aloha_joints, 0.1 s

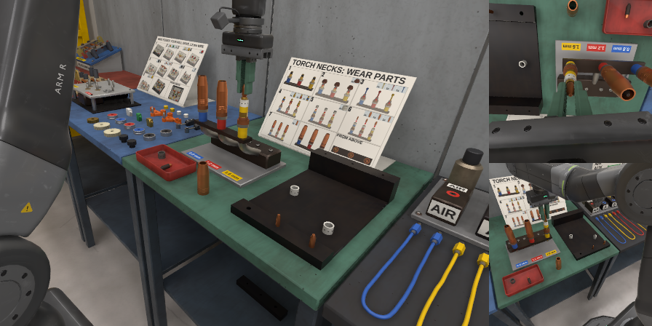R joints -14 36 55 0 89 -166, 632 80 231, 0 0 -100, 0 100 0, 11. Torso joints 413. Base. Camera 55 -346 390, 73 52 -45, 60 -80 5
[-0.250, 0.634, 0.959, 0.001, 1.552, -2.894, 0.10, 0.413, 0.000, 0.000, 0.000]

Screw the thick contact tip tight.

[-0.250, 0.630, 0.965, 0.000, 1.542, -2.484, 0.00, 0.413, 0.000, 0.000, 0.000]
